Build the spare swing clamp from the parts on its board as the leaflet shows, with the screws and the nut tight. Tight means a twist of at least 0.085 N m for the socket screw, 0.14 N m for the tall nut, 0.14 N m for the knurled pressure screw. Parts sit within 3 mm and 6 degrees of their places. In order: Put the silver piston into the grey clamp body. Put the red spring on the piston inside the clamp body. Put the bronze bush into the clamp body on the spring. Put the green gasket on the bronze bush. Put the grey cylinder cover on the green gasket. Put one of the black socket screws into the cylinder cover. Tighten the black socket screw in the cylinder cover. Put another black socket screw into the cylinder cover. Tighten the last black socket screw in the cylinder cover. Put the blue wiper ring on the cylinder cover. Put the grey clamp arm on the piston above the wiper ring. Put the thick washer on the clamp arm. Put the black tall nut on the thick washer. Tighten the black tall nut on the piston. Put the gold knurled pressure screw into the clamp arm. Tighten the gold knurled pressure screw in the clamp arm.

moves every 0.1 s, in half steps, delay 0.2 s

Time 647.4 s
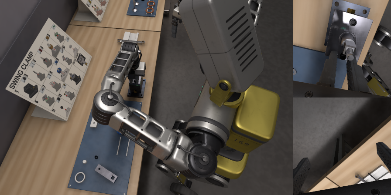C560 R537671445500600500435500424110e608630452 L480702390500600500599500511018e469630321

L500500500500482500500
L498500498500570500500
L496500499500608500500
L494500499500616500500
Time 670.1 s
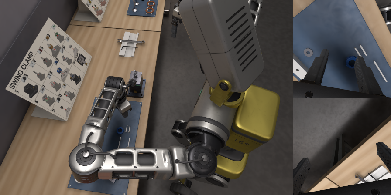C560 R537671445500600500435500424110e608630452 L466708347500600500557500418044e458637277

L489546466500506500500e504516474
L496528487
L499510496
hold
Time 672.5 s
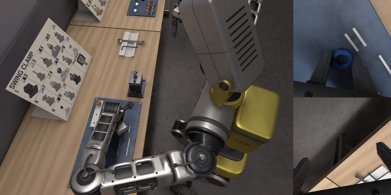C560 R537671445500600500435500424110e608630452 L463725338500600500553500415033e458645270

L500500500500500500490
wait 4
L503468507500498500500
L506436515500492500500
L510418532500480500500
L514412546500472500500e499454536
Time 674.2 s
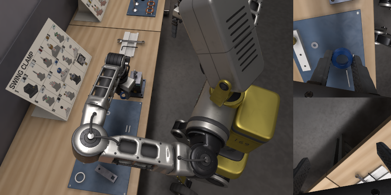C560 R537671445500600500435500424110e608630452 L472686369500600499589500455033e461625298

L530500601502468500500
L528500597502470500500
L523502578502476500500
L516500557502482500500
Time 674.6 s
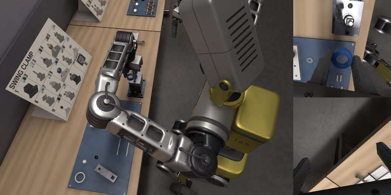C560 R537671445500600500435500424110e608630452 L479684391501600499598499478033e469624320

L506500529
L501502508500498500500
hold
L500500500
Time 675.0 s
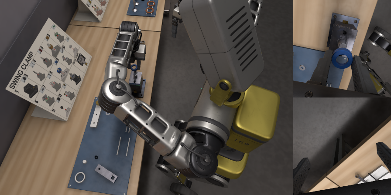C560 R537671445500600500435500424110e608630452 L481684398500600500599500486033e474625327

L500502500
L500520500
L500538500
L500544500
L500544500
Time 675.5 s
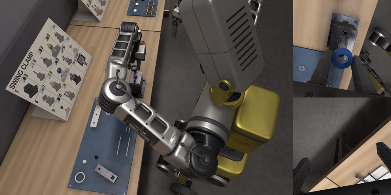C560 R537671445500600500435500424110e608630452 L481687398501600500599499486033e473628327

L500540500
L500536500
L500532500
L500526500
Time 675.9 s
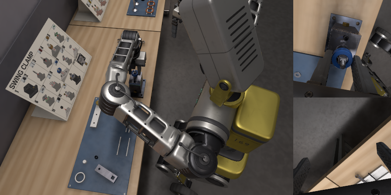C560 R537671445500600500435500424110e608630452 L481697398501600500599499486033e472632328

L500516500
hold
hold
L500508500
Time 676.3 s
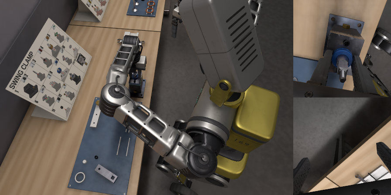C560 R537671445500600500435500424110e608630452 L481701398500600500599500486033e472634328

L498514500
L498518500
L498524500500500500500
L498526500
L498526500
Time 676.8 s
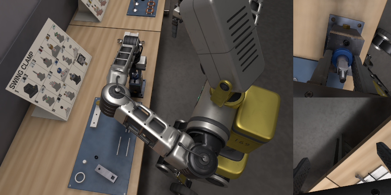C560 R538671444500600500435500424110e608630452 L481702398500600500599500486033e472634328

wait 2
L498518500
L498510500
L498504500
L498498500
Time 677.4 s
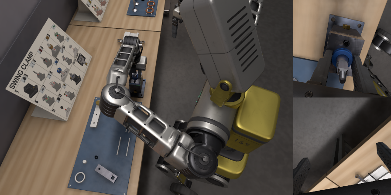C560 R537671444500600500435500424110e608630452 L481702398500600500599500486033e472634328

L498494500
hold
hold
L498492500500500500512
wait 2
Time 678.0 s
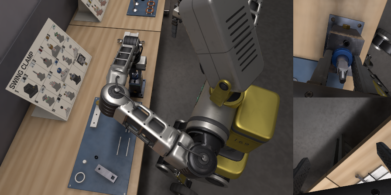C560 R537671445500600500435500424110e608630452 L481701398500600500599500486036e472634328

L502502500
L502486500
L500458500
L500436500
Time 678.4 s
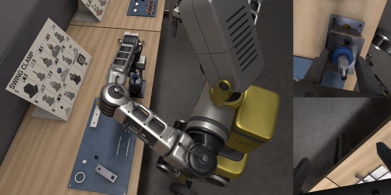C560 R537671445500600500435500424110e608630452 L481700398500600500599500486045e472633328

L502432500
L500448500
L500476500
hold
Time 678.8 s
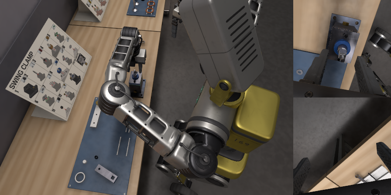C560 R537671445500600500435500424110e608630452 L481687398500600500599500486045e473627327

hold
hold
hold
L500502500
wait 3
L494508473500492500500
